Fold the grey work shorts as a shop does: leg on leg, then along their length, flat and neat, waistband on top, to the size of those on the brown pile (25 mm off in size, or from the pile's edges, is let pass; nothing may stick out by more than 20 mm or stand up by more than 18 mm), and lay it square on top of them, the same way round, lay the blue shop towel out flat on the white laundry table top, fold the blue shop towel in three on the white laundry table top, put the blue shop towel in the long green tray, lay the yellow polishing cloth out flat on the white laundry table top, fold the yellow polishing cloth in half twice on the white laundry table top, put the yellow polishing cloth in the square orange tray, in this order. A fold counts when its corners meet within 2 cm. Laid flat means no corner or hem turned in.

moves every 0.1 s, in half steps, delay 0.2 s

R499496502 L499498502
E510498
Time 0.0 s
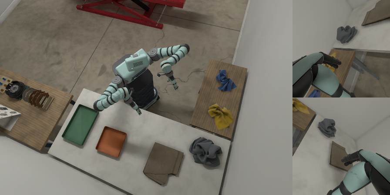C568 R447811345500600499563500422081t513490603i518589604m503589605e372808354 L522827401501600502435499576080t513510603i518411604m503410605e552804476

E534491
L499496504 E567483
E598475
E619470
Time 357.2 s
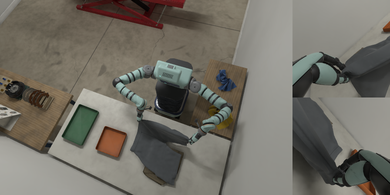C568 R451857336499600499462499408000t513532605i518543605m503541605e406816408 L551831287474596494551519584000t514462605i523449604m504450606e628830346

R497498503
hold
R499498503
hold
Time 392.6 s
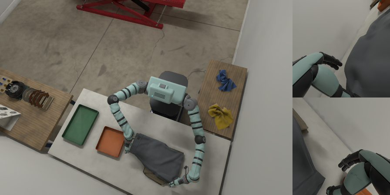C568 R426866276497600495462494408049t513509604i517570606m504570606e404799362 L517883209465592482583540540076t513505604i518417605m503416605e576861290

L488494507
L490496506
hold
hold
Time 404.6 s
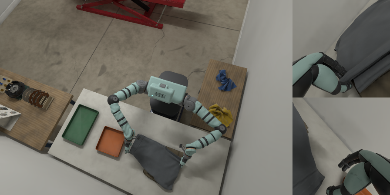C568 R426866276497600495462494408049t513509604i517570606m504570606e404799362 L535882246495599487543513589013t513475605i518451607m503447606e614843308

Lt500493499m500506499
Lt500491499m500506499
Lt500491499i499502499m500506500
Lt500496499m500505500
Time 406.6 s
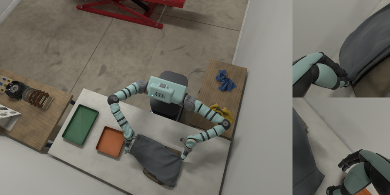C568 R426866276497600495462494408049t513509604i517570606m504570606e404799362 L536880255488595473542530586000t512468605i518459605m504460604e621838316

L501496502
hold
L501496502
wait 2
L503496507
L503496514t505470485i497517491m500504497
L502494512t502493496i499498499m500490501
Lt501513499i500481500m500480501
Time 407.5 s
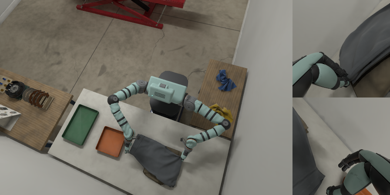C568 R426866276497600495462494408049t513509604i517570606m504570606e404799362 L536880255488595473542530586000t512468605i518459605m504460604e621837316

Lt501518500i500480501m500483501
Lt501520500i499480499m500484500
Lt500510500i499491499m500492500
Lt500503499i500497499m500496500
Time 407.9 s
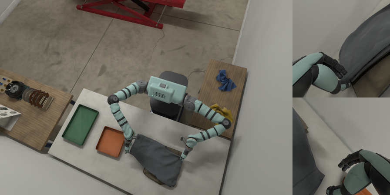C568 R426866276497600495462494408049t513509604i517570606m504570606e404799362 L537880256488595473542530586019t513476605i518445606m503444605e621836317

Lt500499500
Lt500499500
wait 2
L507490502502498499500
L513480499
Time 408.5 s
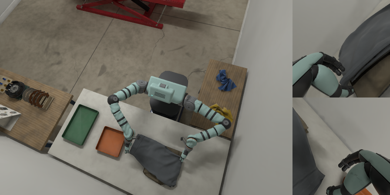C568 R426866276497600495462494408049t513509604i517570606m504570606e404799362 L537880256488595473542530586036t513485604i518436605m503436605e621836317

L519470499504502499500
L521464498507502495500
L518460497509502495500
L516462496509504496500
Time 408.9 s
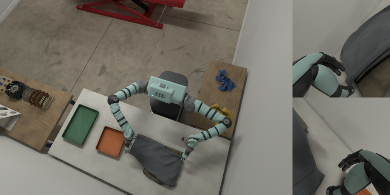C568 R426866276497600495462494408049t513509604i517570606m504570606e404799362 L539877256489596475542528587036t513485604i518436605m503436605e622831319

L512468498506504498500
L508476499504504499500
L504484500
hold
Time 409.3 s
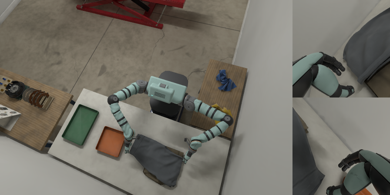C568 R426866276497600495462494408049t513509604i517570606m504570606e404799362 L543869255491598481545521587036t513485604i518436605m503436605e622825321

hold
hold
hold
R506498504500500496500
R516502507501502487500e503502497
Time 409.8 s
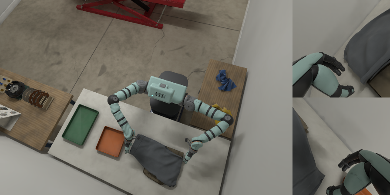C568 R426866276497600495462494408049t513509604i517570606m504570606e404799362 L543868254491598482545520587036t513485604i518436605m503436605e622824321

R528506511501506476500
R539506513504508466500e495510498
R551504515505510457500
R562502517508514448500e490516497
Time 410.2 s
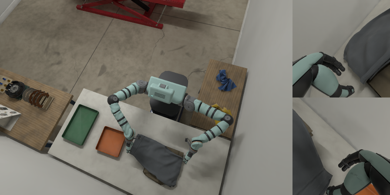C568 R431867277510599496458501409049t513509604i517570606m504570606e404800362 L543868254491598482545520587036t513485604i518436605m503436605e622824322

R569494516508518439500e490514497
R575482516509522430500e486518501
R579470514513526422500e484522502
R575460511516530414500e481530501
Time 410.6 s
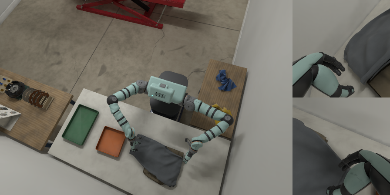C568 R446867280550587497453524415049t513509604i517570606m504570606e402802363 L543868254491598482545520587036t513485604i518436605m503436605e622824321

R569442505518536409500e481526505
R558428499523542405500e479528506
R542416492528546401500e477530507
R521412488531548398500e478530509
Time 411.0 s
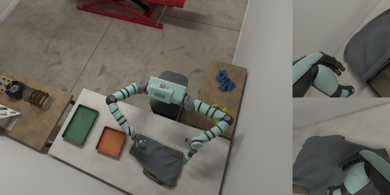C568 R464856281591540486462563433049t513509604i517570606m504570606e399805364 L543868254491598482545520587036t513485604i518436605m503436605e622824322

R499416481535552396500
R475424473541554396500
R454436471546556396500
R438454473552556396500
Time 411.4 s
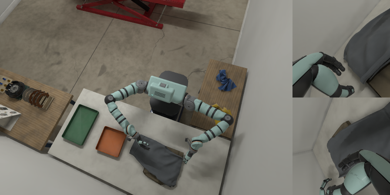C568 R467836275584476451503592460049t513509604i517570606m504570606e394810367 L544868255491598482545520587036t513485604i518436605m503436605e622824321

R430476480556556401500e482522515
R425500489558554407500e481528516
R428522498561552410500e481530516
R435536510563550413500e484524515
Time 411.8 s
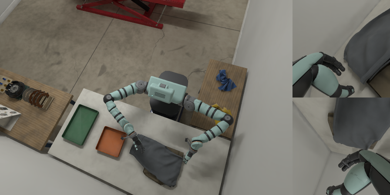C568 R452827268524461411561577482049t513509604i517570606m504570606e390815371 L543868255491598482545520587036t513485604i518436605m503436605e622824321

R446550525565546419500e485522517
R458558536567542424500e487520516
R475558546566538432500e491514514
R489558556564534439500e491514514
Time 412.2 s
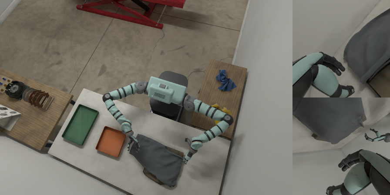C568 R436838270476509403592534480049t513509604i517570606m504570606e386821375 L543868255491598482545520587036t513485604i518436605m503436605e622824322

R499552563562528444500e492514512
R506546566560524449500e492514512
R515536565556520457500
R516522564550516463500e495504510
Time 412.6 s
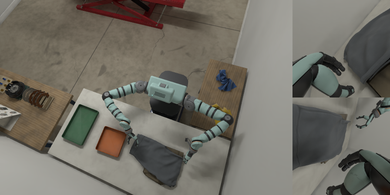C568 R433853283471564428594502465049t513509604i517570606m504570606e383823380 L544868255491598482545520587036t513485604i518436605m503436605e622824321

R519516561543512468500
R519510555539510472500e496510506
R516504545533506479500
R511502534526504484500
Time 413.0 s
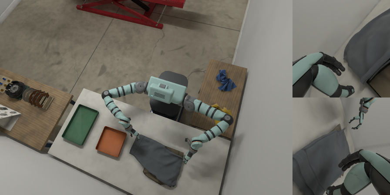C568 R437860297486590459587492452049t513509604i517570606m504570606e381825383 L543868255491598482545520587036t513485604i518436605m503436605e622824322

R509500524517502489500e499508498
R507498517510502494500
hold
hold
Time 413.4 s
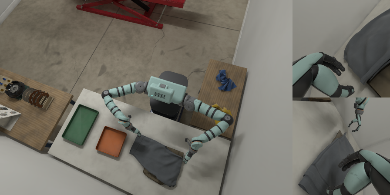C568 R440861305496597476585490448049t513509604i517570606m504570606e381826385 L543868254491598482545520587036t513485604i518436605m503436605e622824321

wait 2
R499500503t500499501i500501500m500501500 L481492501499506498500t500503500i500498500m500498500
R499502503498500501500t500493501i500507500m500507500 L457486500501514497500t500508500i500493500m500492500
R501504502496500501500t500493500 L434482500501522497500
R501506502496500501500 L415480503500526496500
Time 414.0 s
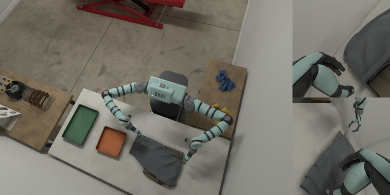C568 R440861305496597477585491447049t513509604i517570606m504570606e381826385 L542867254492598482547520586037t513485604i518435605m503436605e622826320

R499506503496500501500 L411480503499528496500
R499506503496500501500 L412482500499530498500
R501506504496500501500 L418484500499528498500
R501508504496500501500 L422486503499528498500
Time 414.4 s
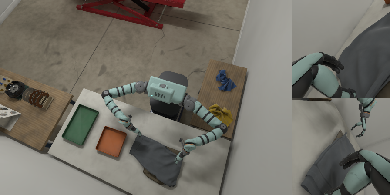C568 R440863305495597475585490448062t513502605i517577606m504577606e380827385 L525864254492598484563518575051t513492604i518429605m503429605e612839306

R501510504496500501500 L423488506499530498500
R501510504496498501500 L421492507499530496500
R501508502496498501500 L420496510498528494500
R499508503496500501500 L421498512498528494500
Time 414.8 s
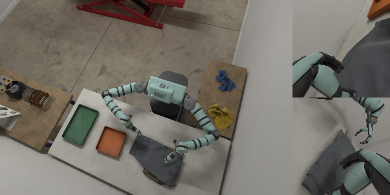C568 R440865305494596472585490448062t513502605i517577606m504577606e380827386 L507862255490599487579516559051t513492604i518429605m503428605e597844296

R501510504496500501500 L417500513496528495500
R503510503496500501500 L413502514497528497500
R503510501 L413506513496528495500
R503508501496500500500 L416510511496526495500
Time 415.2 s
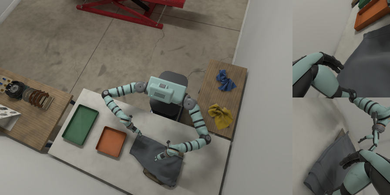C568 R440868305493595469585490449062t513502605i517577606m504577606e380829386 L489862257492599487591512540051t513493604i518429605m503428605e580846289

R503510501 L417512513496528495500
R501510502498500501500 L420514516496528495500
R503512501496500501500 L421516518496528495500
R503512501 L424516519496526495500
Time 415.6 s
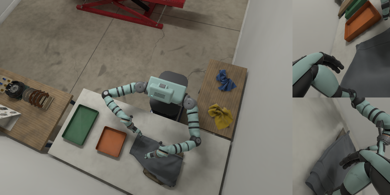C568 R441871305493594467585489449063t513502605i517577606m504577606e379830387 L470865259494599487598508519051t513493604i518429605m503428605e561848286

R501512504498500501500 L433516520497524497500
R501512504498500501500 L440514521499522496500
R503512501 L440514523499516496500
R502512499 L439518526497510497500
